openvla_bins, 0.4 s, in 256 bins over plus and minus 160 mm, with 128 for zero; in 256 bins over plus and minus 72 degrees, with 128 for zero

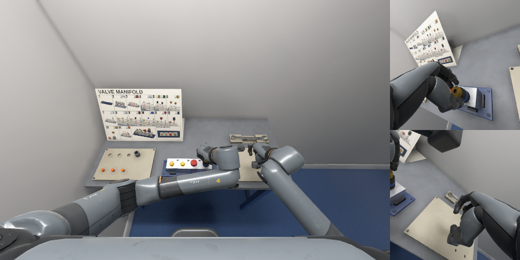R 270 135 665, 0 63 78, -1 -78 63, 16, tips 17 24 107, 26 69 109, 6 44 75, -13 40 66. L 59 137 692, 0 62 79, 61 62 -49, 35, tips 17 -21 123, 26 -72 125, 6 -72 125, -13 -40 67. Base. Head 0 52. Camera 753, 0 -62 -78

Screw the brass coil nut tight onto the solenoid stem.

128 128 128 128 128 128 43 128 128 128 128 128 128 128 128 128 128 128 128 128 129 129 128 128 128 64 128 124 128 127 134 128 128 132 128 128 128 128 128 128 128 128 128
